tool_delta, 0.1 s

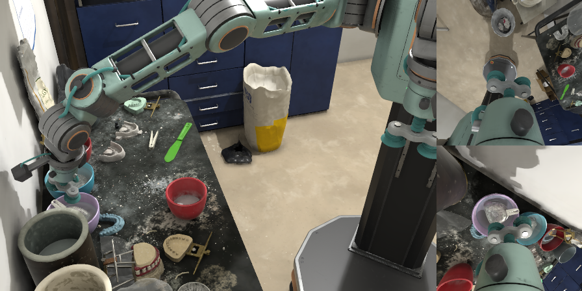R -322 659 672, -27 95 14, -83 -30 47, 40. L 258 389 481, 0 100 0, -87 0 49, 40. Camera 761, 0 63 78, 100 1 0

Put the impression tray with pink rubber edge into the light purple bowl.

R473489458515500500500 L499500500500500500500
